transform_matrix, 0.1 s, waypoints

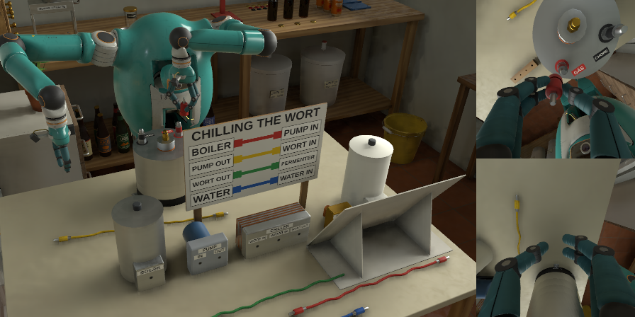R 391 -453 974, 0 0 -100, -100 -9 0, 21, tips 0 -20 146, 12 19 147, -12 18 146. L 347 -43 1084, 2 0 -100, -65 -76 -1, 16, tips 0 17 145, 12 -16 146, -12 -16 146. Base. Camera 1815 -509 1877, -76 35 -55, 40 91 2
right matrix: 0.092 -0.996 -0.001 0.391 -0.996 -0.092 0.003 -0.453 -0.003 0.001 -1.000 0.974; gripper: 0.021; thumb: 0.000 -0.020 0.146; index: 0.012 0.019 0.147; middle: -0.012 0.018 0.146
left matrix: 0.763 -0.646 0.017 0.347 -0.646 -0.764 -0.003 -0.043 0.015 -0.009 -1.000 1.084; gripper: 0.016; thumb: 0.000 0.017 0.145; index: 0.012 -0.016 0.146; middle: -0.012 -0.016 0.146
base: 0.000 0.000 0.000

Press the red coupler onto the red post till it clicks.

right matrix: 0.091 -0.996 -0.005 0.391 -0.996 -0.091 -0.005 -0.453 0.004 0.006 -1.000 0.973; thumb: 0.000 -0.020 0.145
left matrix: 0.763 -0.646 0.019 0.342 -0.646 -0.763 -0.007 -0.065 0.019 -0.006 -1.000 1.066; gripper: 0.001; thumb: 0.000 0.005 0.140; index: 0.012 -0.007 0.143; middle: -0.012 -0.007 0.143
